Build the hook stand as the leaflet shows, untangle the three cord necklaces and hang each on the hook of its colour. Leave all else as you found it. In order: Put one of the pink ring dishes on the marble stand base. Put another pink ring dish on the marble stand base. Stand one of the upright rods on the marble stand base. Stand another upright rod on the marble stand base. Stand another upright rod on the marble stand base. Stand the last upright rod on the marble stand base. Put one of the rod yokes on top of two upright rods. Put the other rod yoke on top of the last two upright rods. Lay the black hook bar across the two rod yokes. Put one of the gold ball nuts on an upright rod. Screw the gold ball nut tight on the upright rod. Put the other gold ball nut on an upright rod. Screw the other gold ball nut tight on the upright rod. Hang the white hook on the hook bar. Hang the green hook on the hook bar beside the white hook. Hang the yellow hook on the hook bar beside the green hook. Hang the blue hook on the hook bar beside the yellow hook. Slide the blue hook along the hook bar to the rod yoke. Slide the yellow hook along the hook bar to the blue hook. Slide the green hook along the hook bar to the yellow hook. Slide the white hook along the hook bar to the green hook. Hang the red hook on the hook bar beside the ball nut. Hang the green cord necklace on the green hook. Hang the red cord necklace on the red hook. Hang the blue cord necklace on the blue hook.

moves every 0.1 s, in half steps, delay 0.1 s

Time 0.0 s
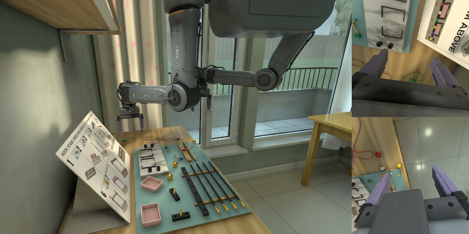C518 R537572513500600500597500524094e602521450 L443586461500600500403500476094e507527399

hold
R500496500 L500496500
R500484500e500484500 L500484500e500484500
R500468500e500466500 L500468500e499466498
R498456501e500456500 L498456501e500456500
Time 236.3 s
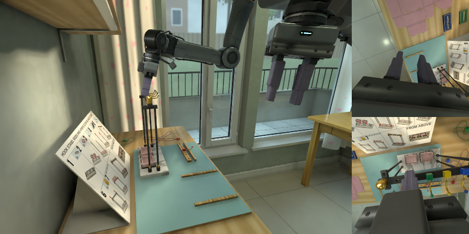C518 R468533431475597493474500597000e561497469 L552520335485599494404487525034e639498369

R504490502502500499522
R513482506502498503500
R527478510501496509500
R552476518502490515500
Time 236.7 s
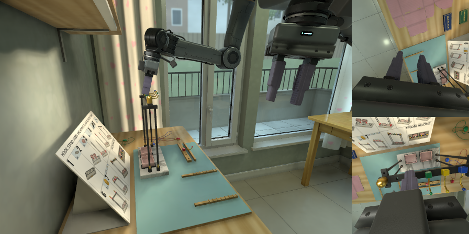C518 R471530433473596494473499596016e564498469 L552520335485599494404487525034e639498369

R569474527503486521500
R570484529503488521500
R560500528502492515500
R551526528501494509500
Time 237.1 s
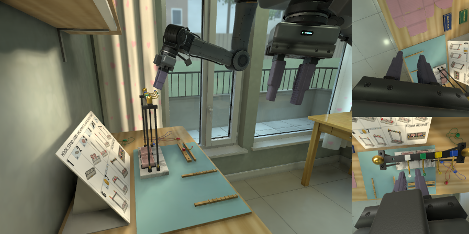C518 R484526438461592493466492594022e579500486 L553520335485599494404487525034e639498369

R549552532
R543580538499502498500e490460631
R537600539498506492500e477454615
R530612540498508489500e483464575
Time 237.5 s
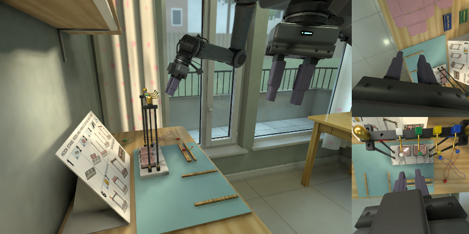C518 R495542446460592493466492594022e578491513 L552520335485599494404487525034e639498369

R526616536497510488500e493482536
R525616534498510485500e496494514
R522614534499508487500e497498499
R521614532497508488500e499502494
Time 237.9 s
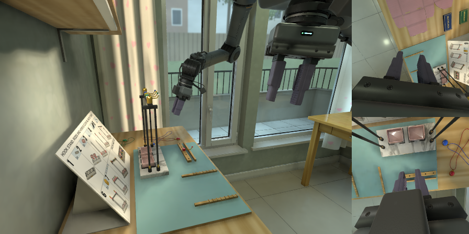C518 R501568454469595495473496596022e577489518 L552520335485599494404487525034e639498369

R527614531498508489500
R529610527498506492500
R532604523
R526582517499502498500
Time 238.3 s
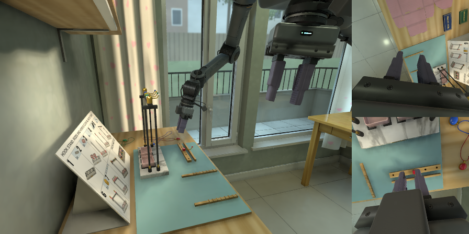C518 R506590459475597494477500597022e576491515 L552520335485599494404487525034e639498369

R519556512
R508526507
R503508501
hold
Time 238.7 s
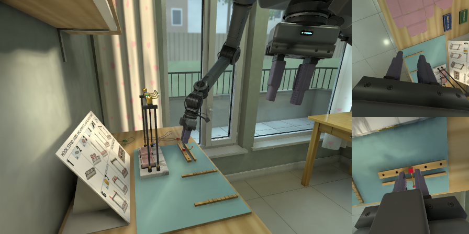C518 R510600462475597494477500597022e576492513 L552520335485599494404487525034e639498369

hold
R500498500
hold
R500508500502498499500
R498526501504496500500
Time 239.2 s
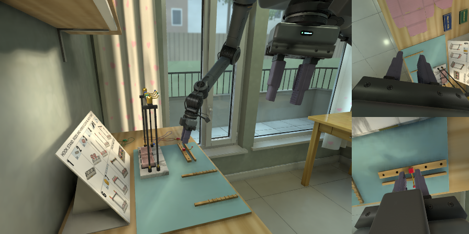C518 R510600462475597495477500597022e576492512 L552520335485599494404487525034e639498369

R497536499
R500536500
R501532502
R500530500501500502500
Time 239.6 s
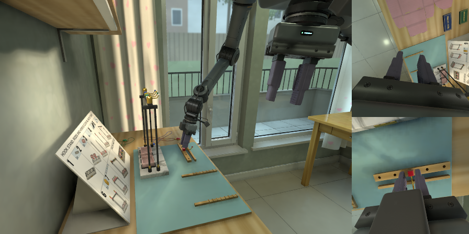C518 R509608462475597496476498597022e573494507 L552520335485599494404487525034e639498369

R499522498
hold
hold
R501500502500500500478
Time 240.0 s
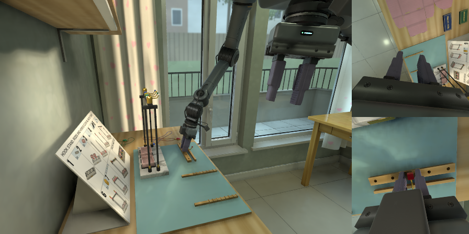C518 R509611462475597496476497597022e572495505 L552520335485599494404487525034e639498369

hold
R500500500
hold
hold
hold
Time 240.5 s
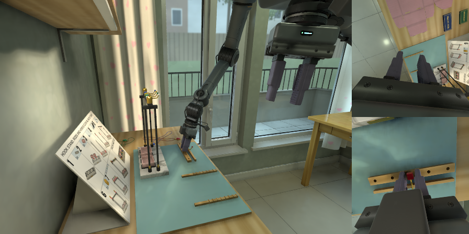C518 R509611462475597496475497597014e572495505 L552520335485599494404487525034e639498369

hold
hold
R499472498
R500442496
R495424487
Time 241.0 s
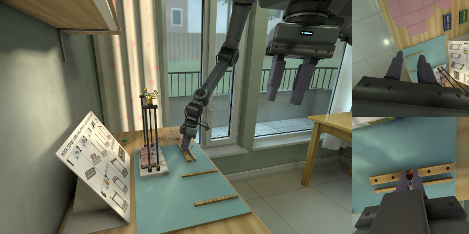C518 R509607461475597496476497597013e574493509 L552520335485599494404487525034e639498369

R490414471501500502500e508488530
R486402460502502503500
R487398457504502502500
R486398452
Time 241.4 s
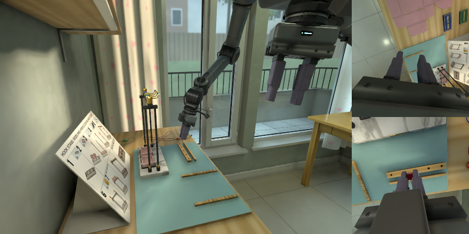C518 R507584454473596498476496597013e576491514 L553520335485599494404487525034e639498369

R484398449501502502500
R485398446
R484400445
R483400443
